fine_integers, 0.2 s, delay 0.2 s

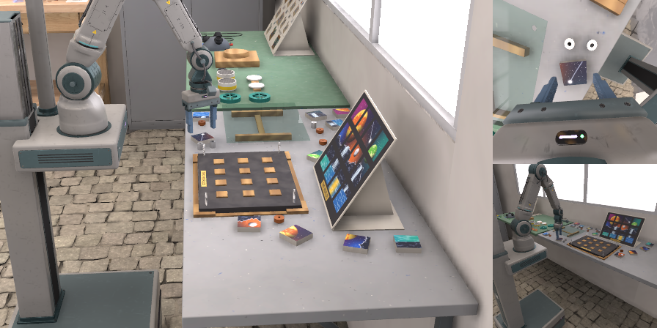R 422 17 49, 0 0 -100, -89 -45 0, 70. Base. Camera 406 -1975 822, 7 91 -41, 100 -8 0
42166,1734,4913,-26733,16490,57,7000,0,0,0

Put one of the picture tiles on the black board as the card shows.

42198,1781,2702,-26806,16374,57,7000,0,0,0
